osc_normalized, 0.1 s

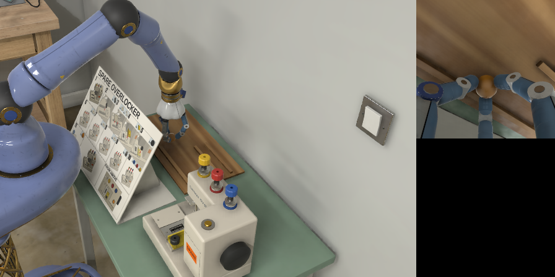R 548 -26 50, 0 0 -100, -9 -100 0, 22, tips 0 -19 146, 18 10 146, -16 9 146. Base. Camera -288 -1024 1037, 57 56 -61, 72 -69 4

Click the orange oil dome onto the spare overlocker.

[0.000, 0.000, 0.000, 0.000, 0.000, 0.000, 0.90, 0.000, 0.000, 0.000, 0.000, 0.000, 0.000, 0.000, 0.000, 0.000, 0.000, 0.000, 0.000]
